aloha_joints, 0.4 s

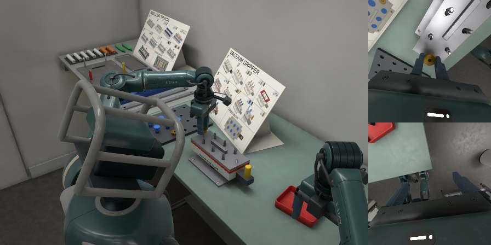R joints 125 58 -88 104 -63 115 -128, 376 -282 200, 0 0 -100, 0 -100 0, 110. L joints 128 47 -118 87 -65 92 148, 491 289 114, 0 0 -100, -91 -41 0, 27. Torso joints 255. Base. Camera -160 -534 821, 48 69 -54, 82 -57 -1
[2.233, 0.818, -2.063, 1.518, -1.141, 1.614, 2.588, 0.24, 2.177, 1.020, -1.538, 1.817, -1.096, 2.008, -2.232, 1.00, 0.255, 0.000, 0.000, 0.000]

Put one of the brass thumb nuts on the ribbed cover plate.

[2.222, 0.824, -2.066, 1.533, -1.150, 1.598, 2.595, 0.16, 2.177, 1.021, -1.538, 1.817, -1.096, 2.008, -2.232, 1.00, 0.255, 0.000, 0.000, 0.000]
